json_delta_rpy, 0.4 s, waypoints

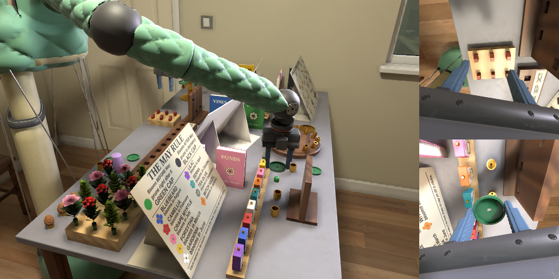R 640 -830 189, 0 0 -100, 87 -49 1, 53. L 539 72 176, 1 0 -100, 54 -84 0, 69. Base. Camera 81 -1552 750, 36 81 -47, 92 -40 0

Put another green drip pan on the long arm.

{"right": {"position": {"x": 10.9, "y": 28.9, "z": 25.9}, "rotation": {"roll": 0.3, "pitch": -0.1, "yaw": 8.6}, "grip": 0.41}, "left": {"position": {"x": -86.8, "y": -84.0, "z": -12.4}, "rotation": {"roll": 0.2, "pitch": 0.0, "yaw": -34.1}}, "base": {"forward": -0.1, "left": 0.1, "turn_left": 0.0}}
